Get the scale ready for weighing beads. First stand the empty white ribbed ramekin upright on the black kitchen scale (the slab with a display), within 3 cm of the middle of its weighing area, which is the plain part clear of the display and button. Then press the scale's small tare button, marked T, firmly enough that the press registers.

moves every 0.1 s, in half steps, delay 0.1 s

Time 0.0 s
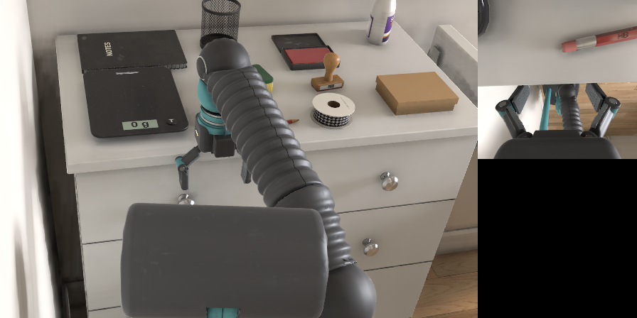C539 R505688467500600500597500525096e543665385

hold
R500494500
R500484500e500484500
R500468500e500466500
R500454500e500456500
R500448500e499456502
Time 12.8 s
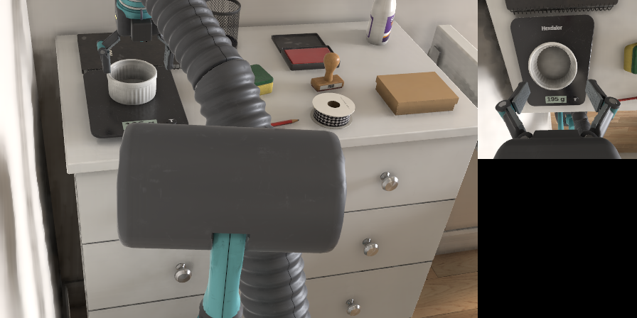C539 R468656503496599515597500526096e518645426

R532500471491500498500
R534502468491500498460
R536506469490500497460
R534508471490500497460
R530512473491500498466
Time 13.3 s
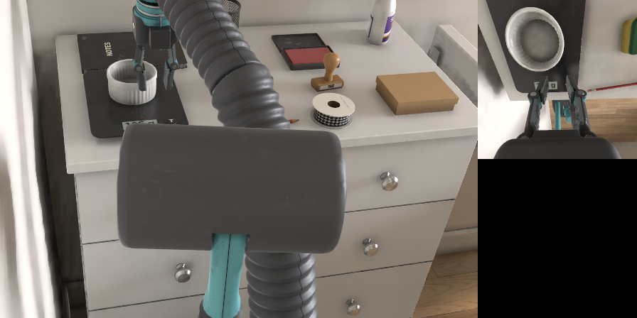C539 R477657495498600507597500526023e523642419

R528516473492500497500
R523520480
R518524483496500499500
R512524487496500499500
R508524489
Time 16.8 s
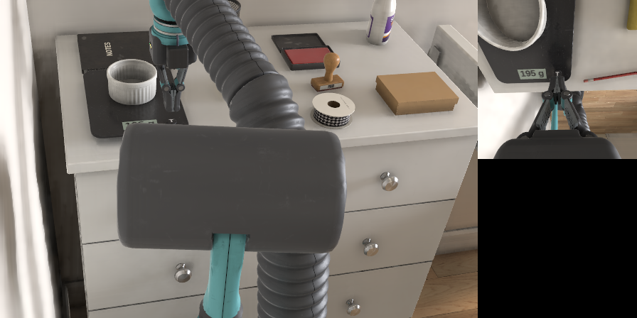C539 R484662487500600500597500526000e529640411

hold
hold
hold
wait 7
R507488490500500500536
R515478484500500500540
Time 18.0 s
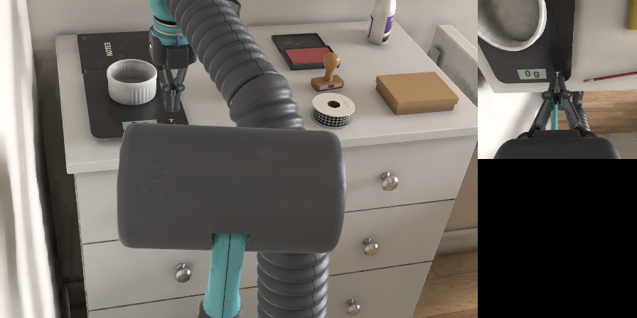C539 R484662487500600500597500526000e529640411

R521472478500500500540
R522476474500500500540
R525476466500500500540
R528478463500500500540
R529482462500500500540
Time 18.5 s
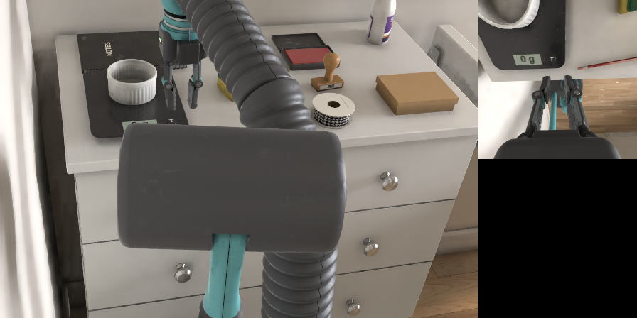C539 R489655481500600501597500526035e533640406

R527488460500500500540
R524492465498500499529
R519494472
R512496484
R505498494
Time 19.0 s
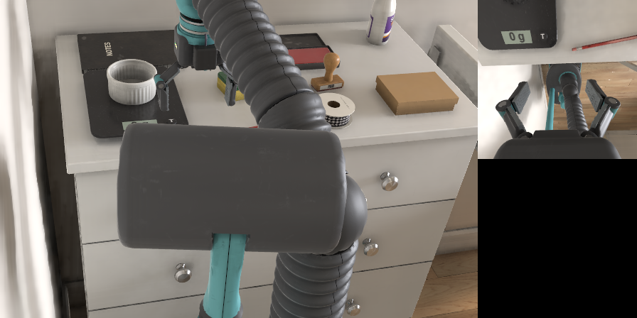C539 R495652472500600500597500526096e537639397

hold
hold
hold
hold
hold
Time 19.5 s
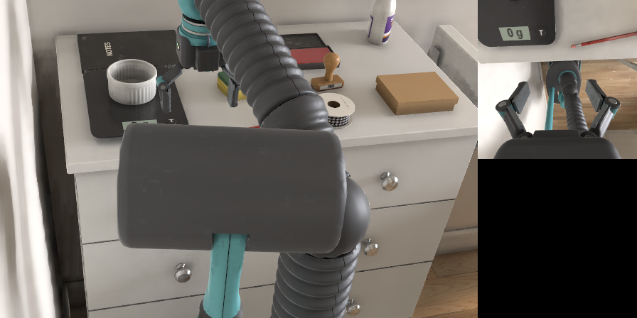C539 R496652471500600500597500526096e538639397

hold
hold
hold
hold
hold
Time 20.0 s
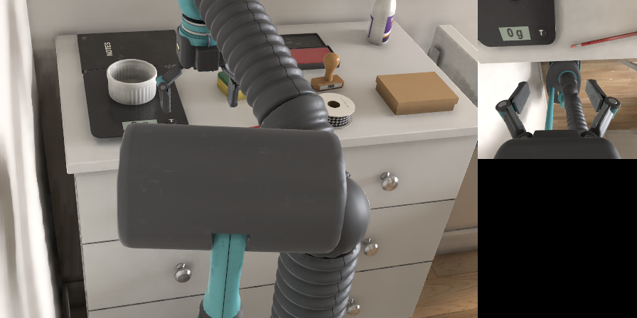C539 R496652471500600500597500526096e538639397

done
